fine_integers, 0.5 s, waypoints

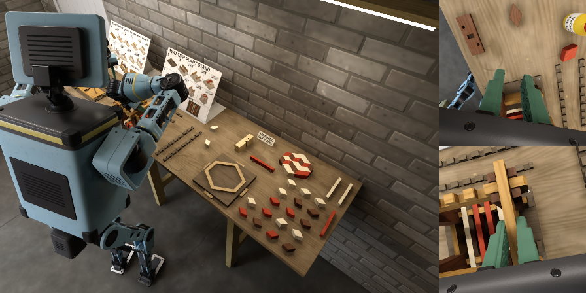R 458 0 158, 47 -17 -87, -36 -93 -1, 11. L 601 269 203, 0 0 -100, 65 -76 0, 22. Base. Camera -433 -754 1076, 63 23 -74, 34 -94 0
45847,-49,15797,29072,-5430,7822,1140,60107,26893,20307,-29469,-10836,64,2198,0,0,0

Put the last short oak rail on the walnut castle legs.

45786,-188,14433,29063,-5436,7800,0,60106,26875,20313,-29469,-10834,65,2198,-3,-26,-3
